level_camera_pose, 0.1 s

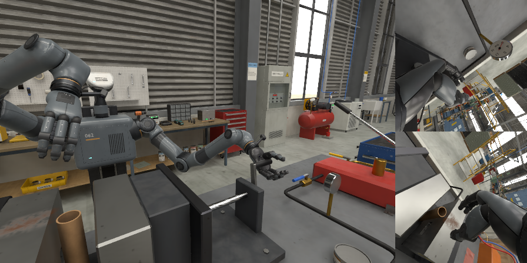R -317 131 412, -27 95 -17, 56 1 -83, 58, tips 17 10 124, 27 84 125, 6 84 124, -16 84 121. L 307 280 640, 43 -23 -87, -8 -97 21, 31, tips 17 -22 124, 26 -70 125, 6 -69 125, -15 -70 121. Camera 549, 0 22 98, 100 2 0
R421533353473595483556501417058t500500500i500500500m500500500r500500500 L577570410543477413492403521031t500500500i500500500m500500500r500500500

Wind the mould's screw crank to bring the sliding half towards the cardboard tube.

L577572409543478413493403521041t500506499i500497500m500496499r499497500
